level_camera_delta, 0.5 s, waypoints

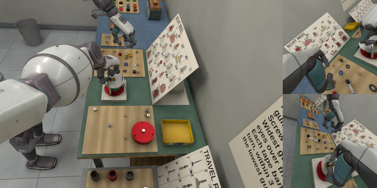R -100 634 591, 1 100 0, 60 0 80, 9, tips 23 36 133, 26 78 135, 9 55 86. L -44 611 817, 0 100 1, -95 -1 30, 15, tips 24 -34 133, 26 -83 135, 8 -55 93. Base. Camera 728, 6 78 62, 100 -8 0

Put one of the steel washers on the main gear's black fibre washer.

R504442484500507500503t501499500i499503500m500500506 L532546494500541499500t500500500i500500500m500500500 B500500500
